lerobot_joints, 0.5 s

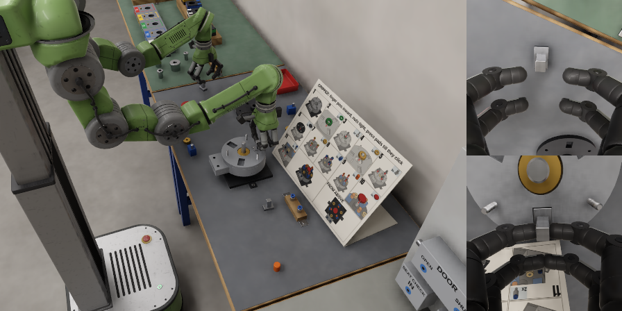R joints -5 10 47 49 130 135 47, 574 -151 85, 0 0 -100, 2 100 0, 7, tips 18 -12 131, 18 11 131, -18 6 129, -18 -6 129. L joints 14 3 43 60 130 135 -45, 527 312 54, 0 0 -100, 94 33 0, 33, tips 19 25 131, 18 -25 131, -18 -25 131, -18 25 131. Torso joints 789. Base. Camera 135 -1057 1012, 25 67 -70, 94 -35 -1
{"right_j1.pos": -5.4, "right_j2.pos": 10.3, "right_j3.pos": 46.5, "right_j4.pos": 49.4, "right_j5.pos": 129.7, "right_j6.pos": 134.7, "right_j7.pos": 46.6, "right_grip.pos": 6, "right_thumb_x.pos": 18.4, "right_thumb_y.pos": -12.3, "right_thumb_z.pos": 130.7, "right_index_x.pos": 18.4, "right_index_y.pos": 10.7, "right_index_z.pos": 130.6, "right_middle_x.pos": -18.4, "right_middle_y.pos": 5.7, "right_middle_z.pos": 129.5, "right_ring_x.pos": -18.4, "right_ring_y.pos": -6.1, "right_ring_z.pos": 129.4, "left_j1.pos": 14.5, "left_j2.pos": 3.3, "left_j3.pos": 42.5, "left_j4.pos": 60.4, "left_j5.pos": 130.1, "left_j6.pos": 134.6, "left_j7.pos": -45.1, "left_grip.pos": 27, "left_thumb_x.pos": 18.5, "left_thumb_y.pos": 24.8, "left_thumb_z.pos": 130.9, "left_index_x.pos": 18.4, "left_index_y.pos": -24.6, "left_index_z.pos": 131.3, "left_middle_x.pos": -18.4, "left_middle_y.pos": -24.6, "left_middle_z.pos": 131.0, "left_ring_x.pos": -18.4, "left_ring_y.pos": 24.7, "left_ring_z.pos": 131.0, "t1.pos": 789.1, "forward.pos": 0.0, "left.pos": 0.0, "turn_left.pos": 0.0}

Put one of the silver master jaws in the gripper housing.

{"right_j1.pos": -5.5, "right_j2.pos": 10.4, "right_j3.pos": 46.3, "right_j4.pos": 49.4, "right_j5.pos": 129.8, "right_j6.pos": 134.5, "right_j7.pos": 46.8, "right_grip.pos": 8, "right_thumb_x.pos": 18.4, "right_thumb_y.pos": -14.9, "right_thumb_z.pos": 131.0, "right_index_x.pos": 18.4, "right_index_y.pos": 13.1, "right_index_z.pos": 130.8, "right_middle_x.pos": -18.4, "right_middle_y.pos": 8.1, "right_middle_z.pos": 129.6, "right_ring_x.pos": -18.4, "right_ring_y.pos": -8.2, "right_ring_z.pos": 129.6, "left_j1.pos": 14.5, "left_j2.pos": 3.3, "left_j3.pos": 42.5, "left_j4.pos": 60.4, "left_j5.pos": 130.1, "left_j6.pos": 134.6, "left_j7.pos": -45.1, "left_grip.pos": 27, "left_thumb_x.pos": 18.5, "left_thumb_y.pos": 24.8, "left_thumb_z.pos": 130.9, "left_index_x.pos": 18.4, "left_index_y.pos": -24.7, "left_index_z.pos": 131.2, "left_middle_x.pos": -18.4, "left_middle_y.pos": -24.2, "left_middle_z.pos": 130.9, "left_ring_x.pos": -18.4, "left_ring_y.pos": 24.9, "left_ring_z.pos": 130.9, "t1.pos": 789.1, "forward.pos": 0.1, "left.pos": 0.0, "turn_left.pos": 0.0}
